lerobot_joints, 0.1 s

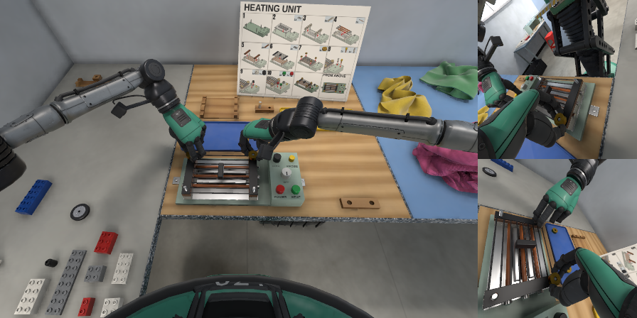R joints 73 44 -95 105 56 -41 24, 459 -42 867, -1 0 -100, 66 75 -1, 17, tips 14 31 124, 24 64 125, 6 62 124, -10 42 56, -22 42 51. L joints 66 34 -76 69 107 -87 -102, 463 136 866, 0 -1 -100, 66 75 -1, 17, tips 15 -32 123, 24 -65 124, 6 -63 124, -10 -42 56, -22 -42 51. Torso joints 317. Base. Head 0 52. Camera 100 0 1361, 57 0 -82, 0 -100 0
{"right_j1.pos": 72.5, "right_j2.pos": 44.0, "right_j3.pos": -95.1, "right_j4.pos": 105.3, "right_j5.pos": 55.9, "right_j6.pos": -40.9, "right_j7.pos": 23.6, "right_grip.pos": 18, "right_thumb_x.pos": 14.1, "right_thumb_y.pos": 30.6, "right_thumb_z.pos": 123.6, "right_index_x.pos": 23.8, "right_index_y.pos": 63.7, "right_index_z.pos": 125.1, "right_middle_x.pos": 5.8, "right_middle_y.pos": 61.7, "right_middle_z.pos": 124.3, "right_ring_x.pos": -9.9, "right_ring_y.pos": 42.0, "right_ring_z.pos": 56.3, "right_little_x.pos": -21.8, "right_little_y.pos": 41.7, "right_little_z.pos": 51.0, "left_j1.pos": 65.8, "left_j2.pos": 34.2, "left_j3.pos": -75.6, "left_j4.pos": 69.0, "left_j5.pos": 106.5, "left_j6.pos": -86.6, "left_j7.pos": -101.9, "left_grip.pos": 18, "left_thumb_x.pos": 15.1, "left_thumb_y.pos": -31.5, "left_thumb_z.pos": 123.2, "left_index_x.pos": 24.0, "left_index_y.pos": -64.5, "left_index_z.pos": 124.4, "left_middle_x.pos": 5.8, "left_middle_y.pos": -63.1, "left_middle_z.pos": 123.6, "left_ring_x.pos": -9.8, "left_ring_y.pos": -42.2, "left_ring_z.pos": 56.1, "left_little_x.pos": -22.0, "left_little_y.pos": -41.8, "left_little_z.pos": 50.6, "t1.pos": 316.6, "forward.pos": 0.0, "left.pos": 0.0, "turn_left.pos": 0.0, "pan.pos": -0.1, "tilt.pos": 52.1}

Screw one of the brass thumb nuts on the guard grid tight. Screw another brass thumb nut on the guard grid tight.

{"right_j1.pos": 66.2, "right_j2.pos": 41.7, "right_j3.pos": -90.3, "right_j4.pos": 109.9, "right_j5.pos": 33.8, "right_j6.pos": -56.0, "right_j7.pos": 56.8, "right_grip.pos": 2, "right_thumb_x.pos": 19.3, "right_thumb_y.pos": 55.2, "right_thumb_z.pos": 114.7, "right_index_x.pos": 21.7, "right_index_y.pos": 48.6, "right_index_z.pos": 120.0, "right_middle_x.pos": 5.5, "right_middle_y.pos": 51.6, "right_middle_z.pos": 120.2, "right_ring_x.pos": -10.2, "right_ring_y.pos": 43.2, "right_ring_z.pos": 55.8, "right_little_x.pos": -21.2, "right_little_y.pos": 40.9, "right_little_z.pos": 51.6, "left_j1.pos": 70.5, "left_j2.pos": 26.4, "left_j3.pos": -81.6, "left_j4.pos": 60.4, "left_j5.pos": 104.9, "left_j6.pos": -97.5, "left_j7.pos": -121.0, "left_grip.pos": 3, "left_thumb_x.pos": 18.4, "left_thumb_y.pos": -57.3, "left_thumb_z.pos": 113.2, "left_index_x.pos": 22.0, "left_index_y.pos": -51.3, "left_index_z.pos": 120.1, "left_middle_x.pos": 5.2, "left_middle_y.pos": -54.1, "left_middle_z.pos": 120.2, "left_ring_x.pos": -9.9, "left_ring_y.pos": -42.4, "left_ring_z.pos": 56.0, "left_little_x.pos": -21.4, "left_little_y.pos": -41.0, "left_little_z.pos": 51.1, "t1.pos": 317.5, "forward.pos": -0.1, "left.pos": 0.0, "turn_left.pos": 0.0, "pan.pos": -0.1, "tilt.pos": 52.0}
